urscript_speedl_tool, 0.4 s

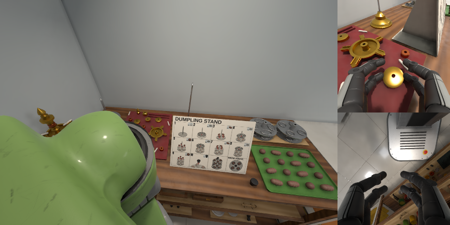R 238 842 -115, 0 100 0, -64 0 77, 29, tips 18 -23 147, 18 23 146, -18 23 146, -18 -23 147. L -121 706 469, 74 58 35, 42 0 -91, 38, tips 18 27 147, 18 -27 146, -18 -31 147, -18 30 147. Base. Head 50 42. Camera 1547, 0 67 74, 100 0 0

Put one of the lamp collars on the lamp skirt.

speedl(in_tool([0.000, 0.000, 0.000, 0.00, 0.00, 0.00]), a=5) # right
rq_move(196) # right
set_thumb([0.000, 0.000, 0.000]) # right
set_index([0.000, 0.000, 0.000]) # right
set_middle([0.000, 0.000, 0.000]) # right
set_ring([0.000, 0.000, 0.000]) # right
speedl(in_tool([0.111, -0.017, -0.047, -0.05, 0.00, 0.03]), a=5) # left
rq_move(178) # left
set_thumb([0.000, 0.000, 0.000]) # left
set_index([0.000, 0.000, 0.000]) # left
set_middle([0.000, 0.005, -0.001]) # left
set_ring([0.000, -0.004, -0.001]) # left
set_base([0.000, 0.000, 0.000])
set_head([0.00, 0.00])
